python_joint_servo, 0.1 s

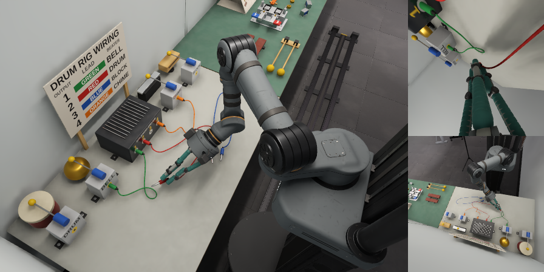R joints -36 76 73 128 -66 -65 82, 494 149 80, 43 70 -56, -29 -48 -83, 17. Torso joints 830. Base. Camera 223 520 980, 22 -53 -82, -89 -46 7
arm.servo_j([-0.623, 1.325, 1.280, 2.232, -1.156, -1.129, 1.424])
arm.gripper.move(0.017)
torso.move(0.830)
base.move(0.000, 0.000, 0.000)

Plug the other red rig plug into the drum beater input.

arm.servo_j([-0.864, 1.419, 1.314, 2.307, -0.771, -1.325, 1.408])
arm.gripper.move(0.000)
torso.move(0.829)
